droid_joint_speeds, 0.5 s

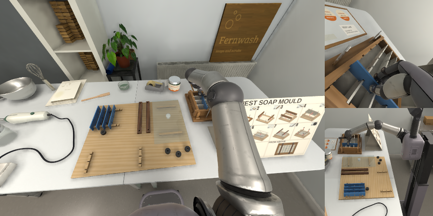R joints 114 10 10 49 123 73 -71, 623 -316 84, 1 -5 -100, -4 -100 5, 0, tips 13 34 104, 20 45 105, 5 46 105, -8 36 47. Torso joints 843. Base. Head -6 49. Camera 129 -9 563, 66 -6 -75, -10 -100 0

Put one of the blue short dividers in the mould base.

[-0.09, 0.00, 0.01, -0.05, -0.01, -0.02, 0.02, 1.00, 0.000, 0.000, 0.000, 0.000, 0.000, 0.000, 0.000, 0.000, 0.000, 0.000, 0.000, 0.000, 0.000, 0.000, 0.000, 0.000, 0.00, 0.00]
